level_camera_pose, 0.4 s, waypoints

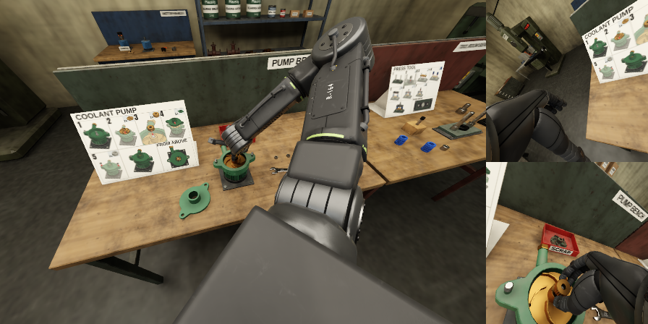R -31 467 462, -16 99 5, 27 0 96, 22, tips 12 19 105, 21 54 106, 5 54 105, -8 35 48, -19 34 43. L -476 293 121, 0 100 0, 83 0 -56, 81, tips 13 10 103, 18 -89 104, 3 -90 105, -11 -90 102, -24 -88 86. Base. Head -56 48. Camera 599, 0 74 67, 100 0 0
R492617365484599505527500596022t500500500i500500500m500500500r500500500l500500500 L381573280500600500583500444081t500500500i500500500m500500500r500500500l500500500 B500500500 E500500

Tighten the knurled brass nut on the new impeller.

R491617366490599496463500593039t500493500i499510499m500512500r500498503l501499503 E501500
